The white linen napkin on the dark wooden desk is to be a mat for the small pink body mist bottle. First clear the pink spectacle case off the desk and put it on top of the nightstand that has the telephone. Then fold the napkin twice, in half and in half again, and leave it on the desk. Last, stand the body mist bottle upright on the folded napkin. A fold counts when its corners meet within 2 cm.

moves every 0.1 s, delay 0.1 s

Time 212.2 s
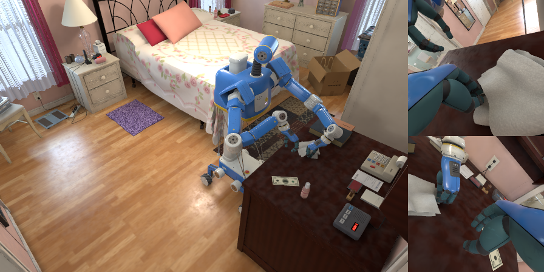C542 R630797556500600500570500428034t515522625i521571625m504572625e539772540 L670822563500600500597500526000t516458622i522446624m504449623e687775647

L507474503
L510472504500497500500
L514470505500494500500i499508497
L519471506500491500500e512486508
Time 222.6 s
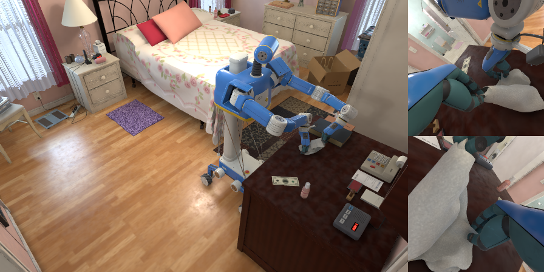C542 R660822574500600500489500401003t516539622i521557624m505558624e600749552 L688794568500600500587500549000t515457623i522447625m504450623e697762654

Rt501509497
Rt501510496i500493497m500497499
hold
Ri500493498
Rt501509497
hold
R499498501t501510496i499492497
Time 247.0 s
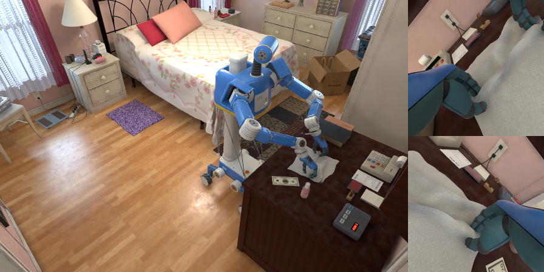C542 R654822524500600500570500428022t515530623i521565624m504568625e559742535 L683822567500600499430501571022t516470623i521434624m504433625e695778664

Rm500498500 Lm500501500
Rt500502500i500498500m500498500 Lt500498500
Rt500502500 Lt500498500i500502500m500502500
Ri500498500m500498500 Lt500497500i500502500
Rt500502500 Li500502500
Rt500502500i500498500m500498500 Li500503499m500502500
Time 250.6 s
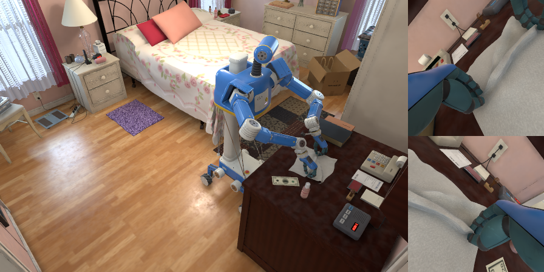C542 R654822524500600500570500428005t516539622i521558624m504561624e559742535 L683822567500600499430501571002t516460623i521443624m504443624e695778664

Rm500497499
Rt501507497i500494498m500497499 Li500507498
Rt501507498 Lt501491497i500508498m500502500
hold
Lm500502499
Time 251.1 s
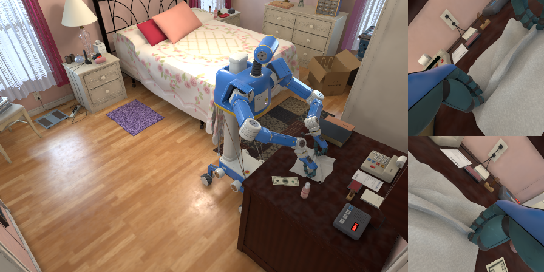C542 R654823524500600500570500428000t516541621i521556624m504558623e559742535 L683822567500600499430500571000t516458622i521444624m504445624e695778664

Rm500498500 Lt501490496i499508497m500503499
Rt501508497 Li499509497
hold
Ri500493498m500498499
R499497501 L500499502
R499490501 L501492502t501489496
R498480502m500498499 L501483502e504490498
R497467504 L501470501e506484496
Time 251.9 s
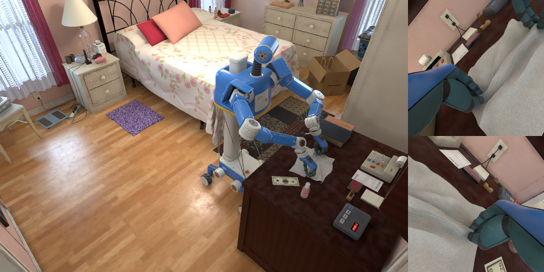C542 R654820524500600500570500428000t516541622i522555624m504557624e559741535 L683821568500600500430500571000t516458623i521445625m504447624e696778664

R495458506 L501462502e506482495
R493456509 L500458504e506481496
R491457512 L500458506
R489459515e488477503 L499458509
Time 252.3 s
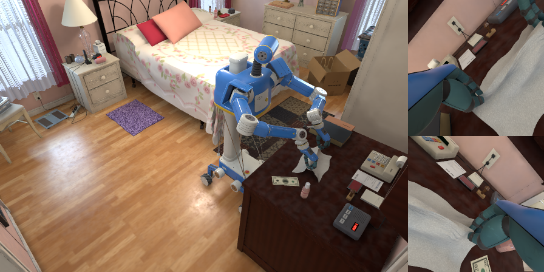C542 R652805526500600500570500428000t516541622i522555624m504557624e555733535 L684806568500600500430500571000t516458623i521445625m504446624e698771663

R487460518e487477504 L497460512
R484464522 L494462516
R482469526 L490466521
R478477529 L484474526
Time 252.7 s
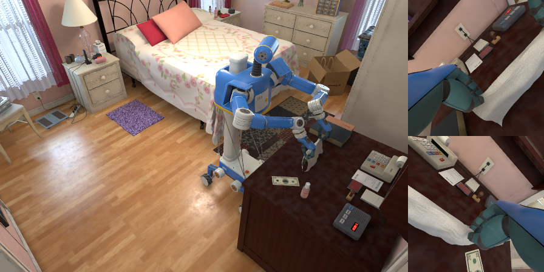C542 R646790534500600500570500428000t516541622i522555624m504557624e548724536 L682791573500600500430500572000t516458623i521445625m504446624e701764664

R475485532 L480484530
R473492534 L477492533e504498511
R473497535m500498500 L475497533e506491512
R473500534 L475500532e507482511
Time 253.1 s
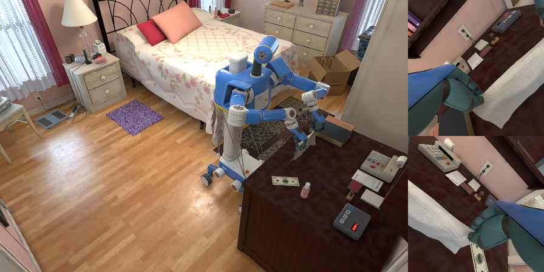C542 R637785545500600500570500428000t516541622i522556624m504557623e541720538 L675785584500600499430501571000t516458623i521445625m504446624e703762668

R475501531 L477501529e508477511
R480501524t501509497m500497499 L483501523e505478507
R487500517 L489500515e503482504
R494500508 L495499508e502490503
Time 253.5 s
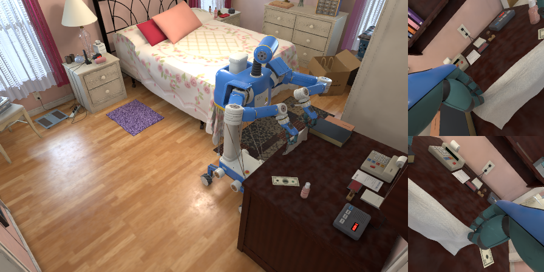C542 R627785558500600500570499428000t516541622i522556624m504556624e536719539 L665786596500600499430501571000t516458623i521445625m504446624e706754672

Ri499492497 L498499503
Rt500510497
hold
hold
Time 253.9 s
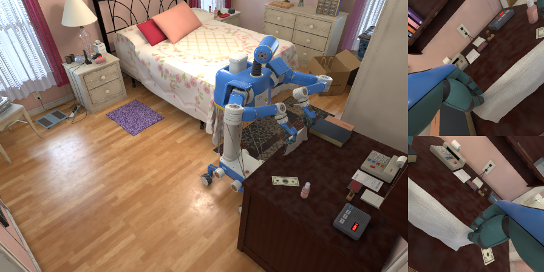C542 R626786559500600500570500428000t516541623i521556624m504556624e535719539 L665786597500600500430500571000t516458623i521445625m504446624e706751673

hold
Rm501497499
Ri499491497
hold
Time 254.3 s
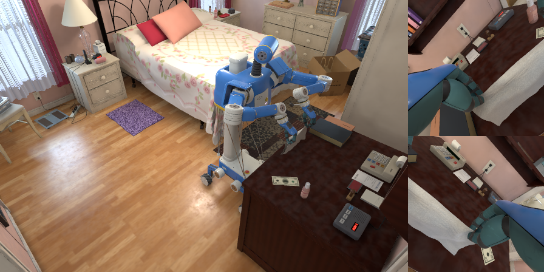C542 R626786559500600500570500428000t516542623i521556625m504556624e535719539 L665786597500600500430500571000t516458623i521445625m504446624e706751673

hold
Rt501511496
Rm500496499
hold
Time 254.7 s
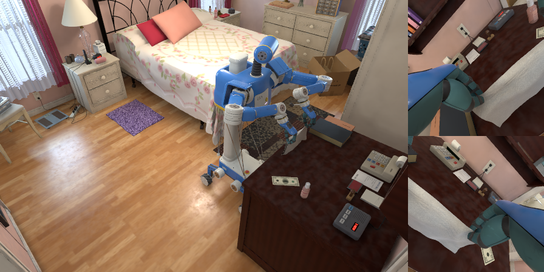C542 R626786559500600500570500428000t516541623i521556625m505556624e535719539 L665786597500600500430500571000t516458623i521445625m504446624e706751673

hold
Ri499490497
hold
hold
